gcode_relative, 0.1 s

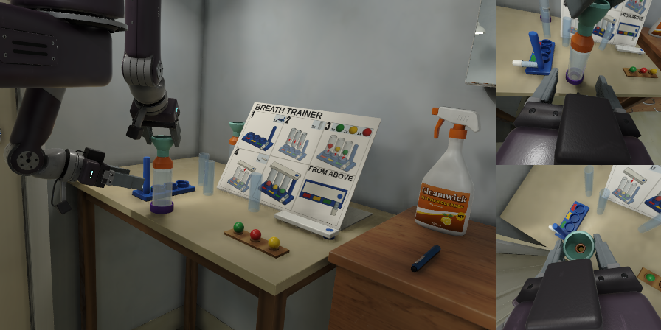R 468 -123 183, 69 12 -72, 16 -99 0, 57. L 402 -73 92, 75 -59 -31, -61 -79 1, 73. Base. Camera -378 -520 344, 95 21 -23, 23 -97 7

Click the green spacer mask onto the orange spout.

T1 G91 G1 X-0.2 Y0.2 Z2.4 A0.0 B0.0 C0.0 S46.9
